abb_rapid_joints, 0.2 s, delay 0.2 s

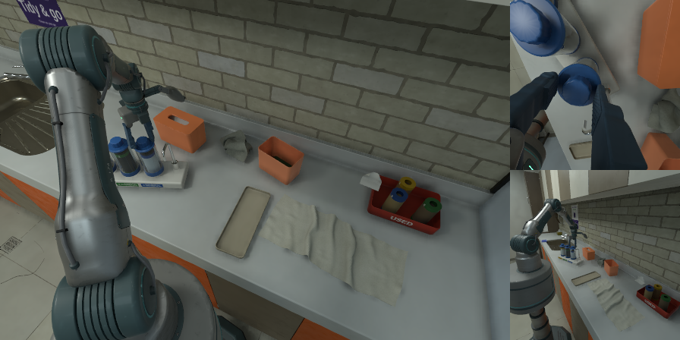R joints -46 46 83 0 51 155, 478 455 210, 0 -1 -100, 94 -33 0, 56. Torso joints 391. Base. Camera 49 -263 901, 56 33 -76, 53 -85 1
MoveAbsJ [-45.5,46.4,83.2,-0.3,50.6,155.0], vmax, fine, tool0;
g_MoveTo 56.0;
Set_torso [390.7];
Set_base [0.0,0.0,0.0];

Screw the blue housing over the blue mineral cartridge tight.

MoveAbsJ [-46.3,47.6,80.6,0.1,51.7,123.6], vmax, fine, tool0;
Set_base [0.1,-0.1,0.0];
